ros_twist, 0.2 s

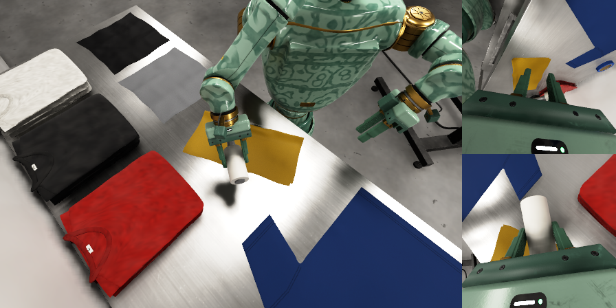R 493 -300 138, 50 20 -84, 21 -97 -10, 51. L 427 53 180, 17 -52 -84, 90 -26 34, 33. Camera 773 -309 727, -45 0 -89, -1 100 0

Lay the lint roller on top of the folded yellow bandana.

right_twist: {linear: {x: -0.176, y: 0.060, z: -0.015}, angular: {x: -0.01, y: -0.03, z: 0.72}}
right_gripper: {position: 0.039}
left_twist: {linear: {x: 0.000, y: 0.000, z: 0.000}, angular: {x: 0.00, y: 0.00, z: 0.00}}
left_gripper: {position: 0.033}
